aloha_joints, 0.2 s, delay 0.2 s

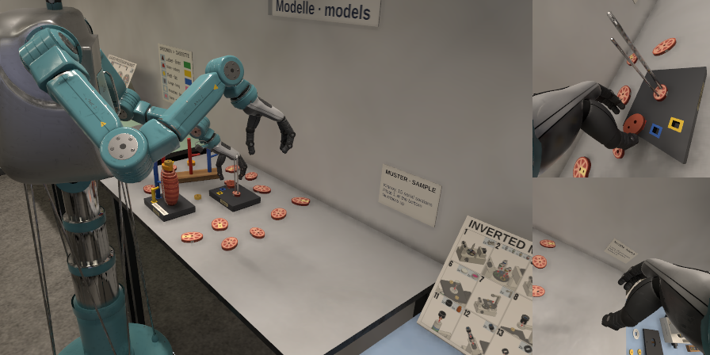R joints 35 44 -16 109 40 -90 25, 501 -328 360, 1 0 -100, 100 0 1, 65, tips 15 7 125, 21 87 126, 4 87 125. L joints 21 20 -36 74 13 -45 24, 503 187 61, 3 0 -100, -98 18 -2, 53, tips 15 -13 124, 21 -81 125, 4 -81 125. Torso joints 505. Base. Camera 216 -1343 750, 24 88 -41, 96 -26 0
[0.375, 0.355, -0.637, 1.296, 0.233, -0.780, 0.411, 0.56, 0.015, -0.013, 0.124, 0.021, -0.081, 0.125, 0.004, -0.081, 0.125, 0.608, 0.769, -0.288, 1.910, 0.706, -1.563, 0.438, 0.68, 0.015, 0.007, 0.125, 0.021, 0.087, 0.126, 0.004, 0.087, 0.125, 0.505, 0.000, 0.000, 0.000]

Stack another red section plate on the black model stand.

[0.375, 0.344, -0.639, 1.263, 0.226, -0.752, 0.409, 0.53, 0.015, -0.014, 0.124, 0.021, -0.079, 0.125, 0.004, -0.079, 0.125, 0.608, 0.769, -0.288, 1.909, 0.706, -1.563, 0.438, 0.68, 0.015, 0.007, 0.125, 0.021, 0.087, 0.126, 0.004, 0.087, 0.125, 0.505, 0.000, 0.000, 0.000]
